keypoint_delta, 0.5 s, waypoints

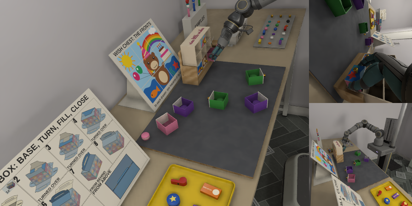R 150 600 1060, -50 82 28, -48 1 -88, 48, tips 13 5 105, 18 65 105, 3 66 105. Base. Camera 677, -12 61 79, 98 19 0

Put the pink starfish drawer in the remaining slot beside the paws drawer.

R494500504494501488506499512t500508500i500495500m500496499
